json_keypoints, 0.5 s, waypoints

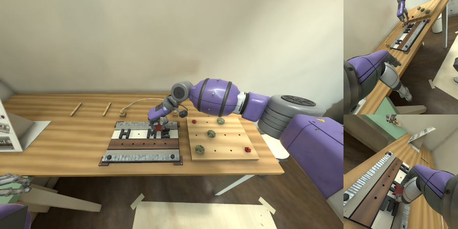R 490 63 63, -1 -1 -100, -1 100 -1, 13, tips 16 27 124, 15 65 125, 7 45 63, -11 43 56. L 191 458 108, 0 0 -100, -86 50 0, 93, tips 15 8 124, 21 -98 127, 4 -102 125, -12 -103 122. Base. Head 0 47. Camera 162 0 501, 69 0 -73, 0 -100 0
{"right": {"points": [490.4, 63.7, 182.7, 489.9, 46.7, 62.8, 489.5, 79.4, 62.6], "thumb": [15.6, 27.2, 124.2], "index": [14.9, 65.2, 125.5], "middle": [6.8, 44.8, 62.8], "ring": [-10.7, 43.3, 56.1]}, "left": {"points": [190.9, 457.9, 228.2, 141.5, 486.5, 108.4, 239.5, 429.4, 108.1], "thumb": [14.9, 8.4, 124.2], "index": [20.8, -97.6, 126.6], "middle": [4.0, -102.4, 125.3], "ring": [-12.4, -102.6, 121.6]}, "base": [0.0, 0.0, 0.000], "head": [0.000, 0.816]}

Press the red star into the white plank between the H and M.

{"right": {"points": [490.4, 162.8, 177.9, 491.1, 152.4, 57.9, 490.9, 172.4, 57.8], "thumb": [18.2, 54.8, 114.7], "index": [19.5, 38.4, 114.8], "middle": [6.8, 44.9, 62.8], "ring": [-10.7, 42.4, 56.1]}, "left": {"points": [191.1, 458.2, 228.1, 141.8, 486.3, 108.3, 239.2, 429.6, 108.0], "thumb": [14.7, 8.8, 124.0], "index": [21.0, -101.2, 125.5], "middle": [4.0, -102.6, 125.3], "ring": [-12.5, -102.9, 121.5]}, "base": [-0.1, 0.2, 0.000], "head": [0.000, 0.817]}
